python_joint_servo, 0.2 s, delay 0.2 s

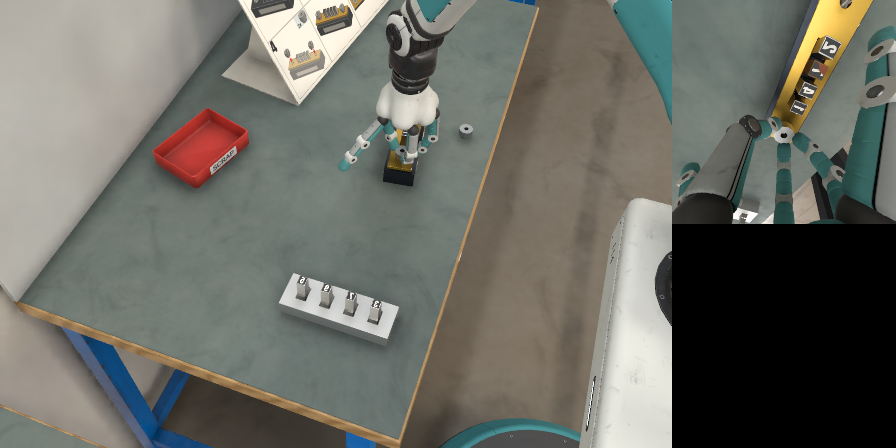R joints 41 56 92 0 32 163, 485 -370 923, 0 0 -100, -91 41 0, 21, tips 0 -18 149, 113 -36 129, 11 15 147, -11 15 148, -113 -37 129. Torso joints 863. Base. Camera 305 443 1783, 21 -57 -80, -94 -35 0
arm.servo_j([0.718, 0.972, 1.607, 0.003, 0.565, 2.838])
arm.gripper.move(0.021)
arm.move_thumb(0.000, -0.018, 0.149)
arm.move_index(0.113, -0.036, 0.129)
arm.move_middle(0.011, 0.015, 0.147)
arm.move_ring(-0.011, 0.015, 0.148)
arm.move_little(-0.113, -0.037, 0.129)
torso.move(0.863)
base.move(0.000, 0.000, 0.000)

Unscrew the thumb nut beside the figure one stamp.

arm.servo_j([0.719, 0.973, 1.609, 0.002, 0.566, 2.838])
arm.gripper.move(0.006)
arm.move_thumb(0.000, -0.009, 0.147)
arm.move_index(0.113, -0.037, 0.128)
arm.move_middle(0.008, 0.012, 0.147)
arm.move_ring(-0.009, 0.012, 0.148)
